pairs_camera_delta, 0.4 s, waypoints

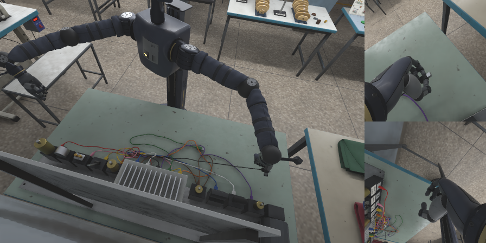R -716 -126 905, 83 56 8, -36 40 84, 10, tips 18 29 107, 18 65 108, 6 43 74, -10 41 66, -22 40 59. L 400 245 845, 8 86 50, -29 50 -81, 4, tips 18 -33 106, 18 -59 108, 7 -46 63, -10 -43 56, -22 -42 50. Base. Camera 862, 5 -57 -82

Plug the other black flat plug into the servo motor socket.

R: position x=+0 y=+0 z=+0 thumb thumb_x=+0 thumb_y=+0 thumb_z=-1 index index_x=+0 index_y=+1 index_z=+0 middle middle_x=+0 middle_y=+0 middle_z=+0 ring ring_x=+0 ring_y=+0 ring_z=+0 little little_x=+0 little_y=+0 little_z=+0 | L: position x=-16 y=+3 z=+17 rotation rx=+7.4 ry=+2.1 rz=-1.3 grip=-4 thumb thumb_x=+1 thumb_y=-7 thumb_z=-2 index index_x=+2 index_y=+10 index_z=-7 middle middle_x=+0 middle_y=+0 middle_z=-2 ring ring_x=+0 ring_y=+0 ring_z=-1 little little_x=+1 little_y=+0 little_z=+0 | base forward=+0 left=+0 turn_left=+0.0
